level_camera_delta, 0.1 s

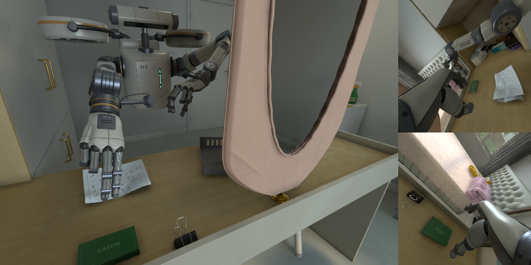R -192 243 346, -18 97 -15, 46 -6 -89, 96, tips 15 -12 123, 24 106 124, 6 107 125, -10 40 66, -21 39 59. L -74 173 657, -26 90 -35, 53 44 73, 44, tips 15 -17 124, 23 -76 126, 7 -77 125, -10 -41 66, -22 -40 59. Camera 438, 1 36 93, 100 -2 0

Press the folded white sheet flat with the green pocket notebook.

R500522500t500500500i500499500m500500500r500500499l499500500 L500523500t500500500r500500500l500500500
